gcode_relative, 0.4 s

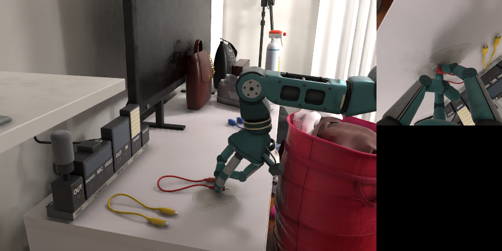R 408 -184 16, 48 -16 -87, 82 -27 50, 20, tips 0 29 105, 14 8 152, -9 5 149. Base. Camera 688 457 405, -28 -90 -33, -96 30 0

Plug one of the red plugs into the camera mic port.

G91 G1 X0.0 Y-0.1 Z19.0 A0.0 B0.0 C0.0 S4.8
M100 (thumb) 0.0 -1.3 -2.0
M100 (index) 0.0 -2.0 -0.5
M100 (middle) 0.8 1.1 0.4
